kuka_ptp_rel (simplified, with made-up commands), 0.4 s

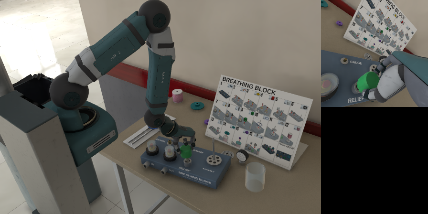R joints 27 55 139 -51 0, 394 -152 137, 0 0 -100, 89 -45 0, 26, tips 15 18 124, 15 72 126, 6 45 63. Torso joints 871. Base. Camera -354 -816 996, 58 61 -54, 66 -74 -12

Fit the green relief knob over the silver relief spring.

PTP_REL {A1 -0.14, A2 4.10, A3 -2.24, A4 -1.90, A5 0.17}
GRIP(10.4)
